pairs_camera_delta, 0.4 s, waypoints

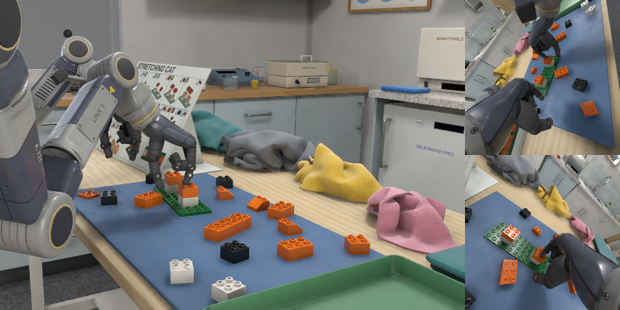R -114 50 1018, -1 97 23, 89 -9 44, 23, tips 15 20 124, 15 72 125, 6 43 74, -10 40 66, -21 39 60. L -245 -4 1149, -2 98 22, -94 -9 32, 27, tips 15 -18 124, 15 -76 125, 6 -44 75, -10 -40 66, -22 -40 60. Base. Camera 338, 2 -98 -22

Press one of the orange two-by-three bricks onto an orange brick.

R: position x=-1 y=-4 z=-2 rotation rx=-1.3 ry=-0.3 rz=+0.9 grip=+3 thumb thumb_x=+0 thumb_y=+0 thumb_z=+0 index index_x=+0 index_y=+6 index_z=+1 middle middle_x=+0 middle_y=+0 middle_z=+0 ring ring_x=+0 ring_y=+0 ring_z=+0 little little_x=+0 little_y=+0 little_z=+0 | L: position x=+1 y=+0 z=+0 rotation rx=+0.0 ry=-0.2 rz=+0.0 grip=-1 thumb thumb_x=+0 thumb_y=+0 thumb_z=+0 middle middle_x=+0 middle_y=+0 middle_z=-1 ring ring_x=+0 ring_y=+0 ring_z=+0 little little_x=+0 little_y=+0 little_z=-1 | base forward=+1 left=+0 turn_left=+0.0
